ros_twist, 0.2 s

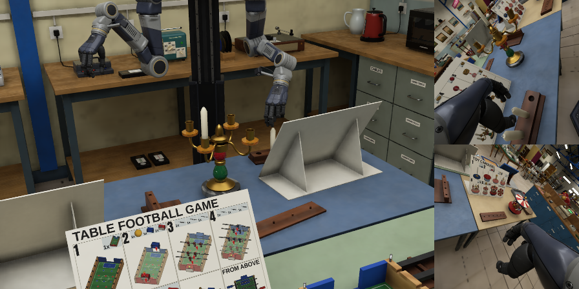R 301 -399 367, 0 0 -100, 88 -47 0, 44, tips 15 17 124, 24 76 125, 6 76 125, -10 41 66, -21 39 60. L 313 260 157, 0 0 -100, -92 39 0, 38, tips 15 -21 124, 24 -73 125, 6 -74 125, -10 -40 66, -21 -39 60. Base. Camera 2085 65 811, -92 -1 -39, 0 100 -3

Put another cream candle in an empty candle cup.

right_twist: {linear: {x: 0.000, y: 0.000, z: 0.000}, angular: {x: 0.00, y: 0.00, z: 0.00}}
right_gripper: {position: 0.043}
right_thumb: {thumb_x: 0.000, thumb_y: 0.000, thumb_z: 0.000}
right_index: {index_x: 0.000, index_y: 0.000, index_z: 0.000}
right_middle: {middle_x: 0.000, middle_y: 0.000, middle_z: 0.000}
right_ring: {ring_x: 0.000, ring_y: 0.000, ring_z: 0.000}
right_little: {little_x: 0.000, little_y: 0.000, little_z: 0.000}
left_twist: {linear: {x: -0.002, y: 0.004, z: -0.024}, angular: {x: 0.00, y: 0.00, z: 0.00}}
left_gripper: {position: 0.038}
left_thumb: {thumb_x: 0.000, thumb_y: 0.000, thumb_z: 0.000}
left_index: {index_x: 0.000, index_y: 0.000, index_z: 0.000}
left_middle: {middle_x: 0.000, middle_y: 0.000, middle_z: 0.000}
left_ring: {ring_x: 0.000, ring_y: 0.000, ring_z: 0.000}
left_little: {little_x: 0.000, little_y: 0.000, little_z: 0.000}
cmd_vel: {linear: {x: 0.000, y: 0.000}, angular: {z: 0.00}}
